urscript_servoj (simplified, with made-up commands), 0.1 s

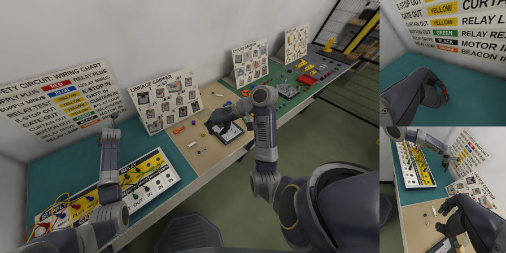R joints 36 32 -23 105 55 -113 -48, 432 -198 223, 0 1 -100, 41 91 0, 23, tips 15 28 125, 23 66 126, 6 66 125, -10 40 66, -21 39 59. L joints 5 25 0 69 -30 -61 84, 616 327 52, 41 -12 -91, -27 -96 0, 4, tips 16 -33 125, 16 -59 126, 7 -44 66, -10 -42 59, -22 -41 53. Torso joints 703. Base. Head -11 52. Camera 108 -15 708, 61 -12 -78, -19 -98 0
right: servoj([0.6220, 0.5610, -0.4048, 1.8278, 0.9628, -1.9805, -0.8350])
right: rq_move(193)
right: set_thumb([0.015, 0.028, 0.125])
right: set_index([0.023, 0.066, 0.126])
right: set_middle([0.006, 0.066, 0.125])
right: set_ring([-0.010, 0.040, 0.066])
right: set_little([-0.021, 0.039, 0.059])
left: servoj([0.0895, 0.4389, 0.0007, 1.2020, -0.5243, -1.0689, 1.4718])
left: rq_move(246)
left: set_thumb([0.016, -0.033, 0.125])
left: set_index([0.016, -0.059, 0.126])
left: set_middle([0.007, -0.044, 0.066])
left: set_ring([-0.010, -0.042, 0.059])
left: set_little([-0.022, -0.041, 0.053])
set_torso([0.703])
set_base([0.000, 0.000, 0.0000])
set_head([-0.1920, 0.8990])

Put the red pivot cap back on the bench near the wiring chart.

right: set_thumb([0.015, 0.028, 0.124])
right: set_index([0.024, 0.066, 0.125])
right: set_little([-0.022, 0.040, 0.059])
left: servoj([0.1512, 0.5558, 0.0213, 1.0389, -0.5051, -0.9877, 1.4190])
left: rq_move(255)
left: set_thumb([0.016, -0.039, 0.124])
left: set_index([0.017, -0.053, 0.124])
left: set_middle([0.006, -0.044, 0.067])
left: set_little([-0.021, -0.041, 0.053])
set_base([0.000, 0.000, -0.0003])
set_head([-0.1904, 0.8981])
